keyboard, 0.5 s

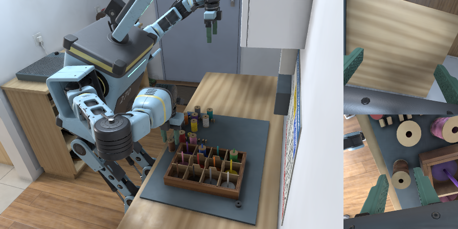R -68 689 869, 0 100 0, 93 0 -38, 40. L 152 442 1326, 0 100 0, 33 0 94, 110. Base. Camera 751, -5 55 83, 100 9 0

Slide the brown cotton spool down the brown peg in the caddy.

R> f2 x19
